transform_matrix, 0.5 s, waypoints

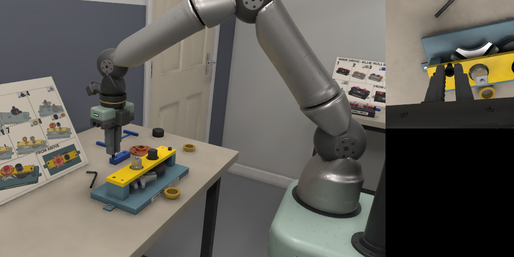R 577 158 994, 0 0 -100, -13 -99 0, 12. Camera 52 833 1360, 38 -86 -33, -90 -43 8
matrix: 0.991 -0.132 -0.004 0.577 -0.132 -0.991 -0.001 0.158 -0.004 0.001 -1.000 0.994; gripper: 0.012

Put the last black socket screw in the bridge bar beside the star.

matrix: 1.000 -0.009 -0.004 0.548 -0.009 -1.000 0.004 0.193 -0.004 -0.004 -1.000 0.985; gripper: 0.008
